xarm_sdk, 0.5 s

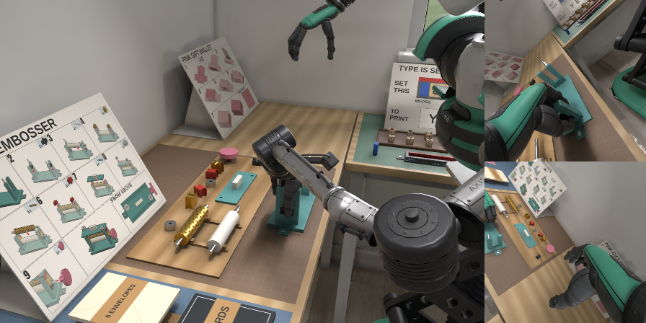R 388 -386 1047, 0 0 -100, 97 23 0, 83, tips 15 -3 124, 21 95 126, 4 97 125, -12 97 122, -28 98 106. L 435 0 791, -1 -4 -100, 22 97 -4, 17, tips 15 -30 125, 21 -62 126, 4 -62 125, -12 -69 121, -28 -80 110. Base. Camera 459 859 1295, 9 -90 -42, -99 -10 1
right.set_servo_cartesian([388.2, -386.2, 1047.1, -179.8, 0.0, 103.6])
right.set_gripper_position(739)
right.move_thumb(15.2, -2.6, 124.4)
right.move_index(21.0, 95.3, 125.5)
right.move_middle(4.0, 96.5, 125.3)
right.move_ring(-12.5, 97.0, 121.7)
right.move_little(-28.2, 97.6, 105.7)
left.set_servo_cartesian([434.7, -0.1, 791.1, -177.5, 0.0, 167.2])
left.set_gripper_position(146)
left.move_thumb(15.2, -30.2, 124.9)
left.move_index(21.5, -61.8, 126.3)
left.move_middle(4.3, -61.7, 125.3)
left.move_ring(-11.9, -69.0, 121.1)
left.move_little(-28.1, -79.5, 110.0)
base.move(0.0, 0.0, 0.0)

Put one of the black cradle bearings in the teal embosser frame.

right.set_servo_cartesian([449.0, -353.6, 948.0, -180.0, 0.1, 137.6])
right.set_gripper_position(371)
right.move_thumb(15.1, 20.0, 124.4)
right.move_index(21.0, 73.1, 125.5)
right.move_middle(4.0, 73.7, 125.3)
right.move_ring(-12.5, 74.1, 121.7)
right.move_little(-27.5, 77.1, 109.1)
left.set_servo_cartesian([436.3, 0.7, 860.2, -177.5, 0.0, 167.2])
left.set_gripper_position(267)
left.move_thumb(15.1, -23.4, 123.8)
left.move_index(21.5, -68.9, 124.7)
left.move_middle(4.3, -69.1, 125.0)
left.move_ring(-12.0, -76.3, 121.7)
left.move_little(-27.9, -86.9, 109.6)
base.move(0.1, 0.0, 0.0)
